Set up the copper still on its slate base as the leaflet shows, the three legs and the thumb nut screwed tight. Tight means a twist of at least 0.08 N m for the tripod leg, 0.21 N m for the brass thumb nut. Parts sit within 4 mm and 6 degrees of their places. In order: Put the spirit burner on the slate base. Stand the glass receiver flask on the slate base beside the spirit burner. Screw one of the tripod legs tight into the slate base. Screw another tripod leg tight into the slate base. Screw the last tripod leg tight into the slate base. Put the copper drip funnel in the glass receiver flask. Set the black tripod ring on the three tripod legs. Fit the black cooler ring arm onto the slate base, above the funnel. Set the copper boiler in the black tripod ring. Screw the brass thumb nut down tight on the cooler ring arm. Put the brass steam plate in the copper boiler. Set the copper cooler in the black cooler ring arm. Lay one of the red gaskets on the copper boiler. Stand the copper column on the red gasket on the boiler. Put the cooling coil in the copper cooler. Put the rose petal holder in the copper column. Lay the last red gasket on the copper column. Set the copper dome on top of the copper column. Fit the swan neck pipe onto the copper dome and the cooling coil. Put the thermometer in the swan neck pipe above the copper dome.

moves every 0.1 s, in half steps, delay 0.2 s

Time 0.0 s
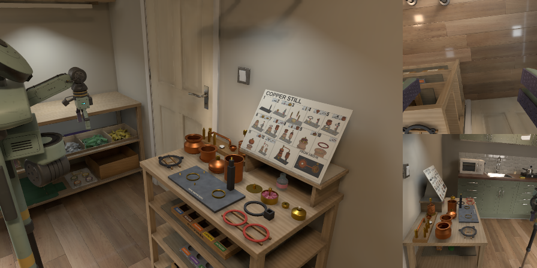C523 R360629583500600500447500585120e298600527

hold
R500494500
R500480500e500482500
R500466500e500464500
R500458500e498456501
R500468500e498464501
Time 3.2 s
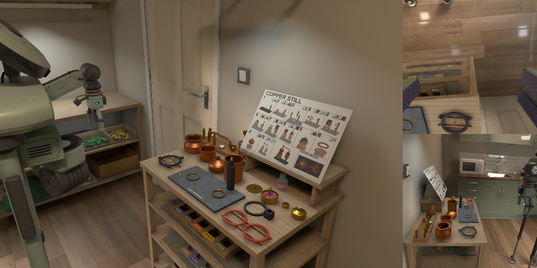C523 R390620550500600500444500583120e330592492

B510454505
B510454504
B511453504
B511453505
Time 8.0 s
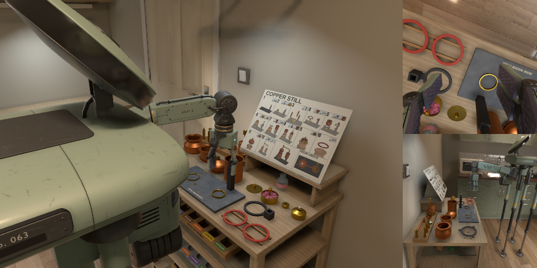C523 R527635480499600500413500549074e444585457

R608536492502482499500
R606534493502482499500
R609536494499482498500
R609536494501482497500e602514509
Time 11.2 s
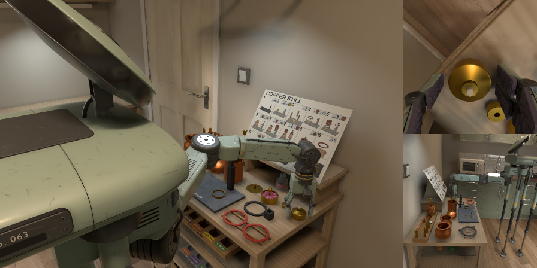C523 R595676476500600500401500512063e506607463

hold
hold
hold
hold
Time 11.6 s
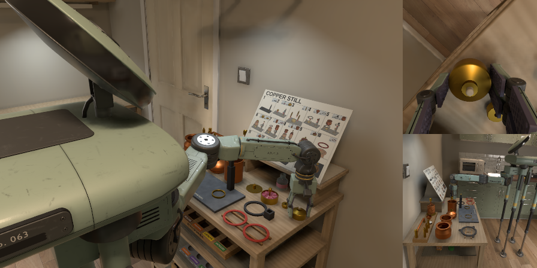C523 R595676476500600500401500512052e506607463

hold
R498488501
R496472501
R482448504
R463434509
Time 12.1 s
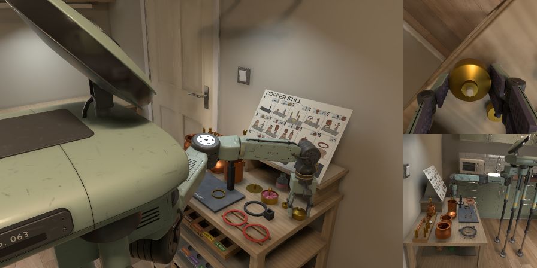C523 R595675476500600500401500512052e505606463

R435438520e438460510
R412456526e419466513
R398478531e404476512
R394490531
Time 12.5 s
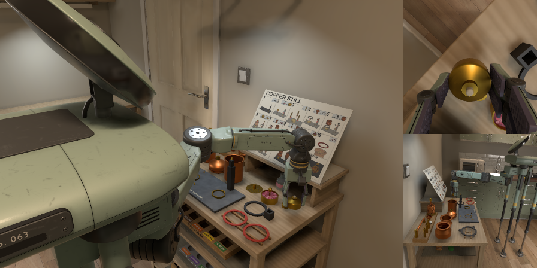C523 R582662480501600500401501511052e492599465

R390498532
R392500531
R389502535e402496494
R391502534e408492487
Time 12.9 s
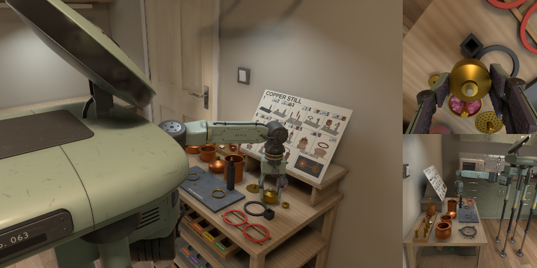C523 R562661486501600500401501512052e471598467

R393500533
R394500535
R398500540e424502479
R395502545e427502476
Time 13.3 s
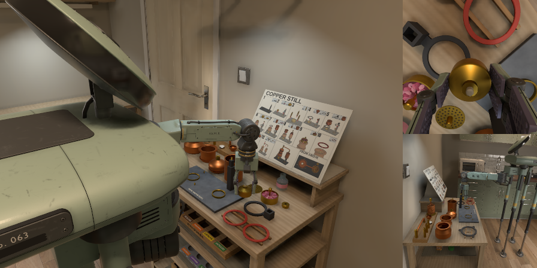C523 R537661494501600500401501512052e451597463

R398502548e435502475
R404500552e444504476
R406500563e457508482
R414500568e472510489
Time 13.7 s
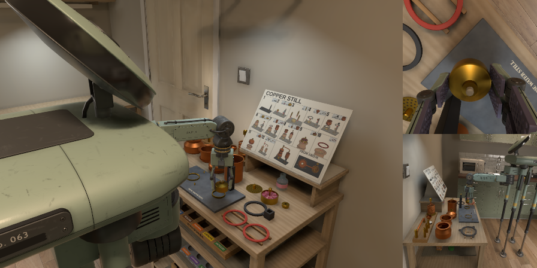C523 R515661504501600500401501512052e437598458

R427502580e494512500
R438500593e512514510
R456502601e535516521
R468508604e553518529
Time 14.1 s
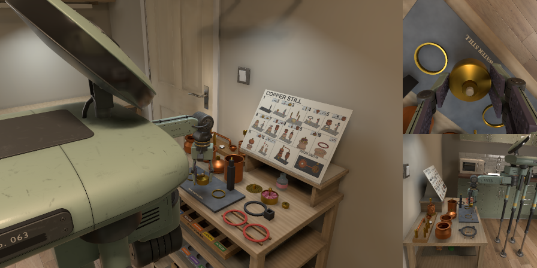C523 R501661518501600499401501512052e434601458

R475524594e559524532
R482536577
R489540547
R499532522
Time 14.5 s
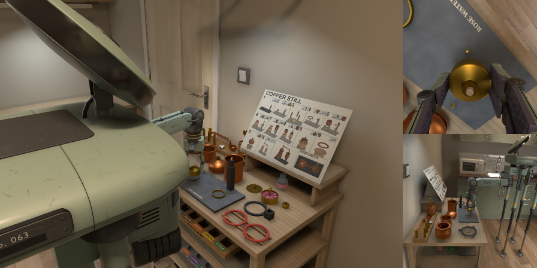C523 R493665538501600499401501512052e446606463

R502518506503500501500
R503504501
hold
hold
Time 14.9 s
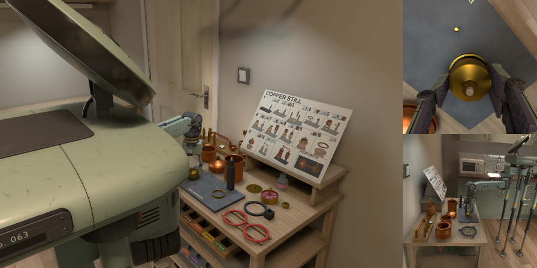C523 R492670543500600500401500512052e447609464

hold
R500502500
R500506500502500499500
R500510500
R500510500
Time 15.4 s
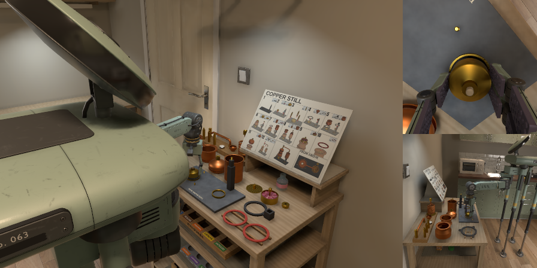C523 R493671543500600500401500511052e447609464

R502510499
R502508499
R500508500
R500506500
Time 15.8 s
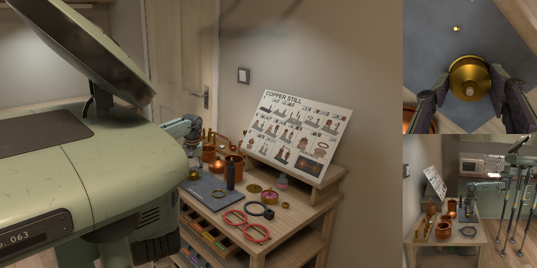C523 R493673543500600501401500511052e447610464

R500500500
hold
hold
hold
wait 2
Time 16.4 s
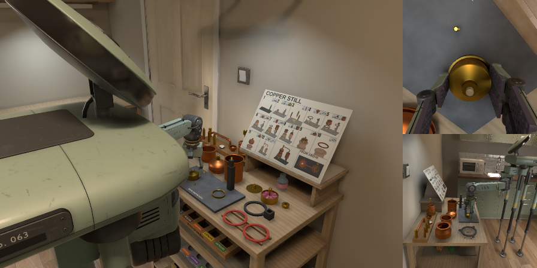C523 R493673543500600501401500511052e447611464

R500500500500500500515
R498500501500500500514
hold
R500500500
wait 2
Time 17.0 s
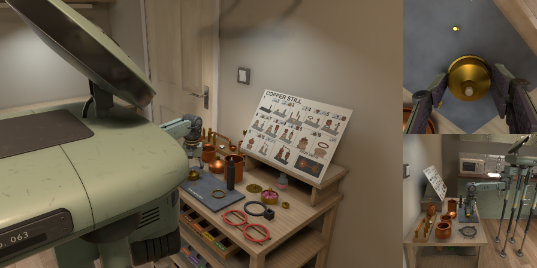C523 R493673543500600501401500511066e447611464

R500498500
R500488500
R500472500
R506444500
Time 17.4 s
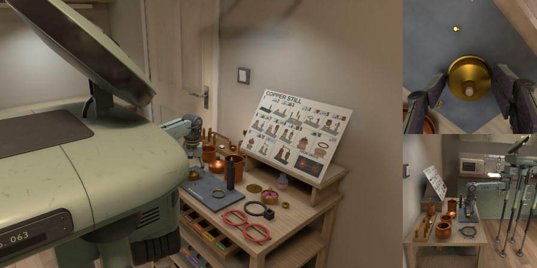C523 R493671543500600501401500511066e447610464

R513422501
R522422501
R528434500498502501503e532466501
R528456500497512503503e540470504
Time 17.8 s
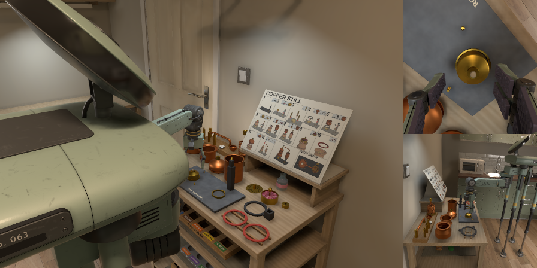C523 R496656543500600501401500512066e450604464

R522474501496526508503e541484506
R523484500495550515495e555492511
R532484501491572521500e579494511
R548486502489582523500e595494510
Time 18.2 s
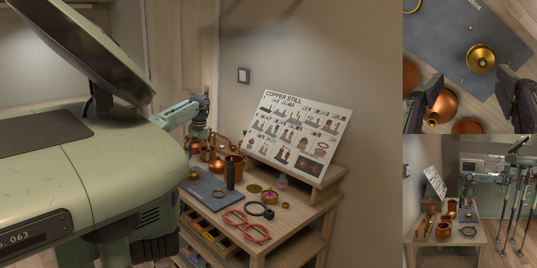C523 R501650543493600498408494538066e459600466

R558488502490586525500e598496506
R565490502490586525500e598496500
R571492501488590526500
R572492503488588526500
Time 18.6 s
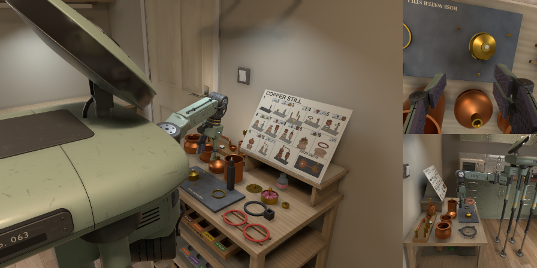C523 R512648543477597499443487581064e479599467

R573494503488590526500
R573494501490590525500
R571494497490590525500
R567492492492588524500e507478491
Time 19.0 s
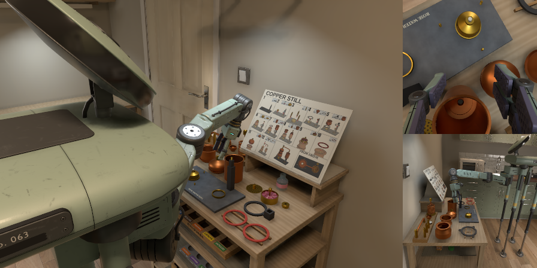C523 R527647544463592511506490599064e496600465

R565492486497586520500
R560492482507580512500
R553494481517574505500
R550494475522574501500
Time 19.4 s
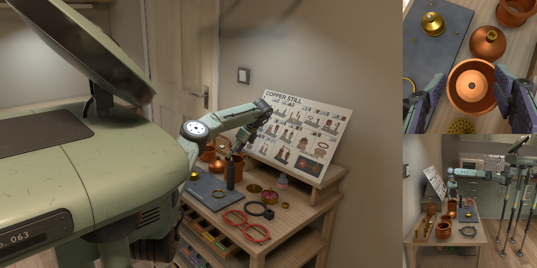C523 R541645541463586534564497577064e493595464

R556494467523580498500e405484503
R560494461525584497500e403500502
R561492456525586497500e403520504
R561490452525588497500
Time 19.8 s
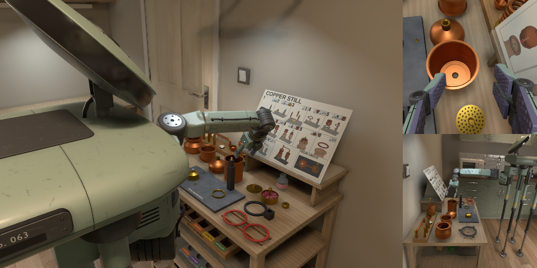C523 R554644533496576565597488520064e473591465

R561490452526590497500
R557494453526590497500
R552496457525588497500
R546500462525586497500e436522488
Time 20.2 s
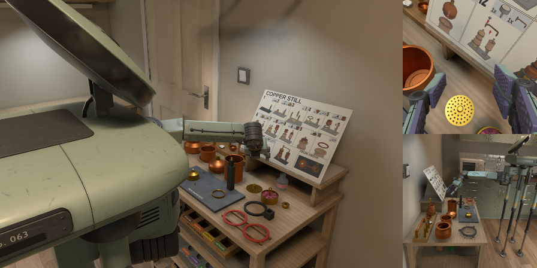C523 R567642523541563566589490455064e456595464

R538504469523580498500
R530508476518562498500
R523512483511538496500
R519530487503518497500
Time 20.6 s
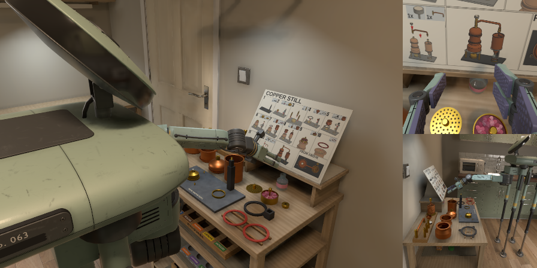C523 R574643516569555548558499418064e446598462

R519558487
R515578490500500500500
R512584498
R516570509
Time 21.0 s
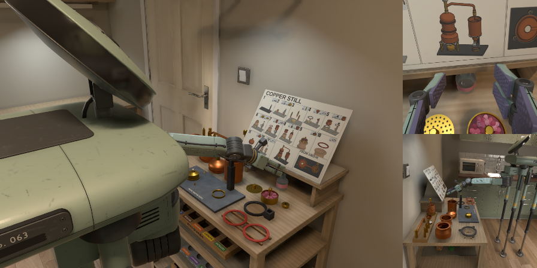C523 R578656514573553543551500414064e447607464

R525548523
R525528527
R512518527
R503512520
